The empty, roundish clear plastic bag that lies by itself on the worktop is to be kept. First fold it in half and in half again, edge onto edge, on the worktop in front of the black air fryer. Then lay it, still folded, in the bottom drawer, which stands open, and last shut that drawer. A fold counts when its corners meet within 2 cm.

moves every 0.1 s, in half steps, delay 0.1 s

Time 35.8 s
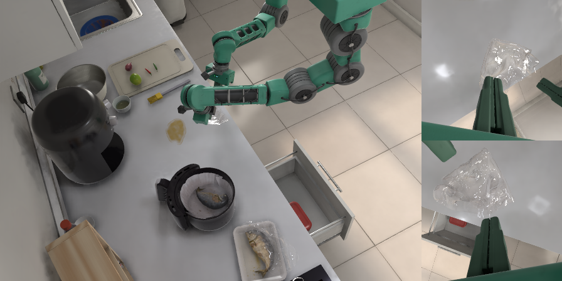C556 R470839525478592468418500557000e534810619 L462836502509594533524466591000e548792498

R526500479507516493500 L500500500
R519502488
hold
R500500500
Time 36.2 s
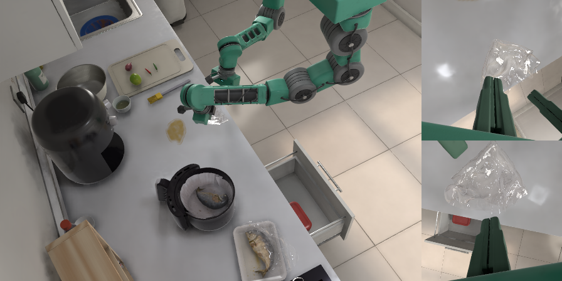C556 R474839521478594473423500564000e532810616 L462836502509594533524466591000e548792498

hold
R500502498502500498500 L500502500
R499518494513500490500 L501510508500502500500
R499534488522500481500 L504520516500504500500
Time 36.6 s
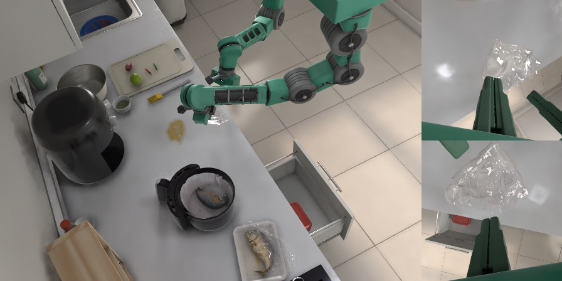C556 R474839521480595475423500564000e530810613 L462836502509594533524466591000e548793498

R496540486526500479500e479500462 L504528516500504500500e507504505
R499538490524500479500 L506532515500504500500
R500532496518500484500 L508532515500504500500
R500522498511500491500 L506530513500504500500
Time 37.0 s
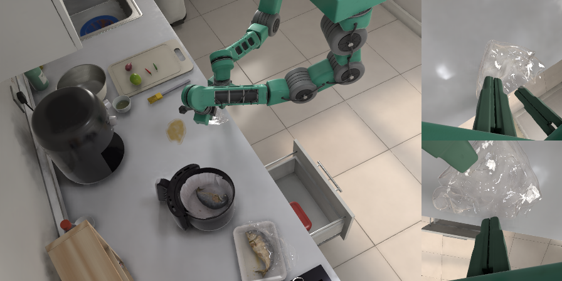C556 R474848519494600492423501564000e523808602 L463843506510594532527466590000e550795499

R500512502 L505522509502504500500
R500504500 L505516509502506500500
L510512513500506500500
L514508520502508500500
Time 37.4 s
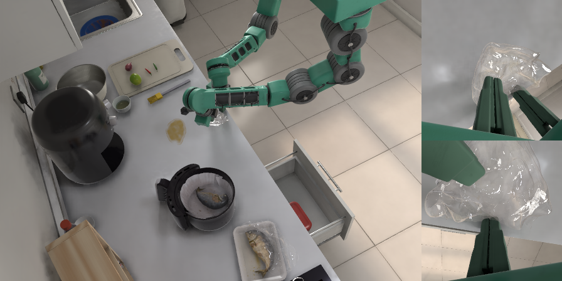C556 R474850519497600495423500564000e523808601 L464846507511594533530465589000e550795499

L521508524502510500500
L521508524500508500500
L516512518498504502500
L510514515
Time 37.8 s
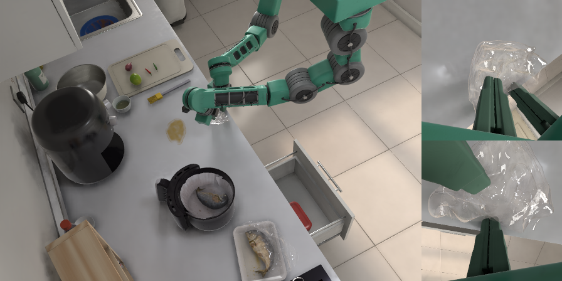C556 R474850519495600493423500564000e524809603 L466846510516592536535461585000e549795500

L509516509495500505500
hold
hold
hold
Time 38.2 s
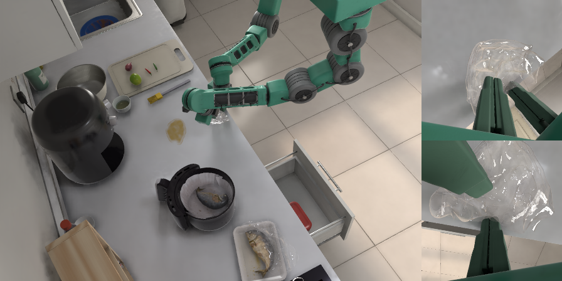C556 R474850519494600493423500563000e525809603 L466846511517591538535458584000e549795500

R495498495504502496500 L502510502506498499500
R496498496502502498500 L500502498519498494500
R496498496502502498500 L498498496523498493500
R500500500 L500494504525500493500
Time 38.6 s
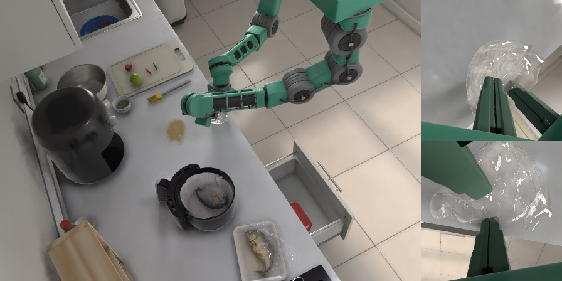C556 R474850519494600492423500564000e524809603 L466847511521587546533450580000e547794498

L505496511521500493500
L508498513514498496500
L510500515508500497500
L510502513
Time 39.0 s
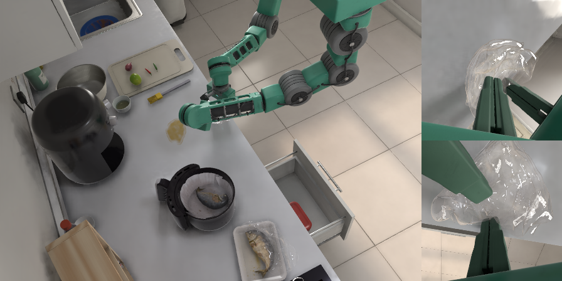C556 R474850519494600493423500564000e524809602 L468846514525577559530436571000e544793496

L505502509500500500500
L502504504
L500504500
hold
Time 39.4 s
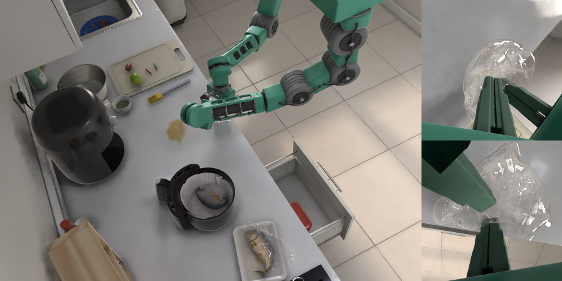C556 R474850519495600493423500564000e524809602 L469846515525576559530436570000e545794497

hold
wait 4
R505498505502500498500 L500498502502500500500
R507496509 L500496502506500497500
R507498511505500495500 L500496500508500497500
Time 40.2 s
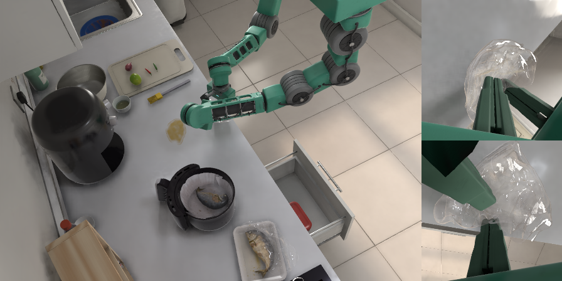C556 R474850519495600494423500564000e524809602 L469846515525576560530435570000e545794496

R507502511507500495500 L500496500506500497500
R505506505505500495500 L500496500506500497500
R502512504 L500496502508500497500
R500508502502500498500
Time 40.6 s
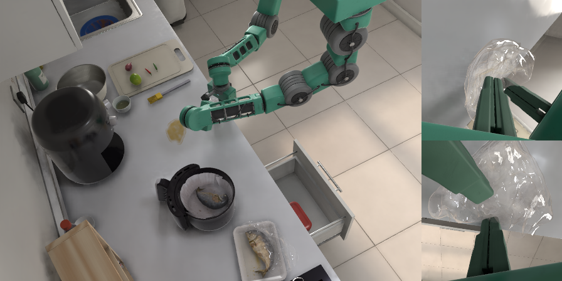C556 R476850521498600498423500564000e524808602 L469845515527573563528431567000e544793496

R500506502
hold
hold
hold
L502498504506500497500
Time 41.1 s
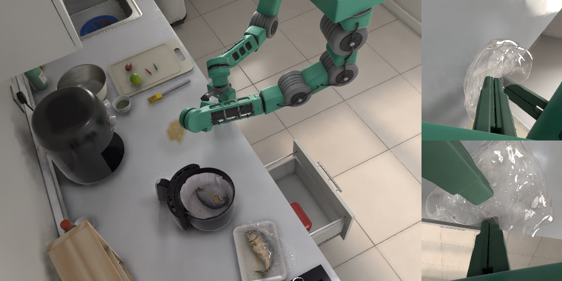C556 R475850521499600498423500564000e523808601 L469845515527571565528430565000e543793495

L505498509511500495500
L507500511
L510500513
L510498515
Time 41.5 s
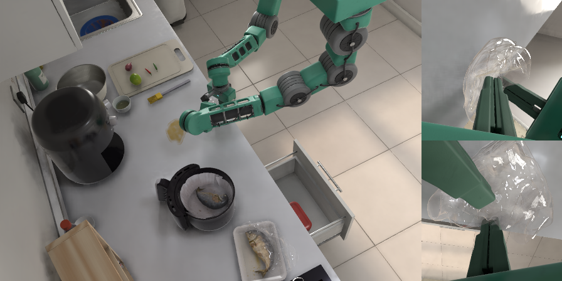C556 R475850521499600498423500564000e523808601 L470845517529567568526426562000e544793495

L508500513
L505500507
hold
hold
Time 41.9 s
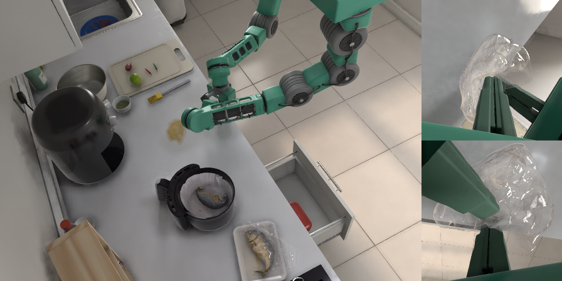C556 R475850521499600498423500564000e523808601 L471845519529567568526426562000e545794496

hold
hold
R505492509496500504500 L500502502
R510476519491500509500 L500506500498500500500
R511456529483496512500 L498508498491500505500
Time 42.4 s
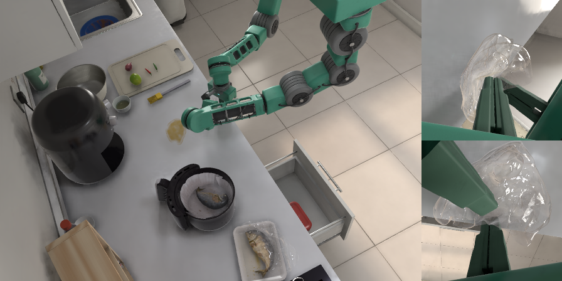C556 R476849522497600496423500564000e524808603 L471845519529567568526426562000e545794496

R508442533478492517500 L495508493479500509500
R502440530474492519500 L491508489471500511500
R495452525476492519500 L488508485467500514500
R493474513487494512500 L486506484465500514500
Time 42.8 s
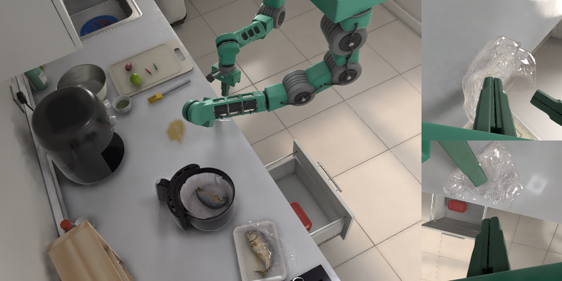C556 R477837529485597479420501560000e532809616 L470847518524579556531439573000e547795498

R498490502495498505500 L484506480465500514500
R500498498 L484506480465500514500
L486506482465500514500
L488506485466500516500
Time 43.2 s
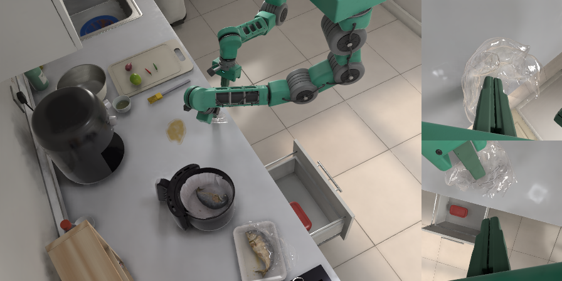C556 R477835530482595474419500559000e535809621 L466848513513594531536466587000e551797501

L490506487466500516500
L495508489467500514500
L497506492471500511500
L500504496483500506500
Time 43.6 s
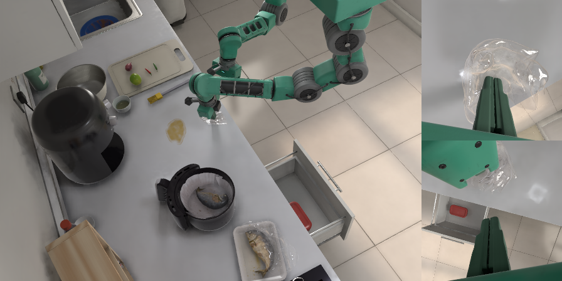C556 R477835530482595475419500559000e535809621 L465849511504599510538489592000e555799503

hold
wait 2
L500502500
L500500500
L498490500508500497500
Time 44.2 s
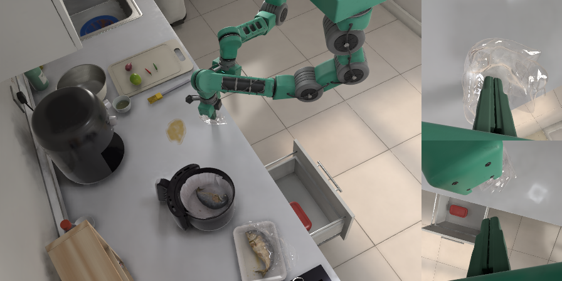C556 R477835530482595475419500559000e535809621 L464850510502600505539495592000e557799504

R498498496 L496480500513498494500
R487490479495500505500 L494474501517498494500
R479482458489500509500 L496474500517498494500
R476486446485500512500 L494476499517496492500
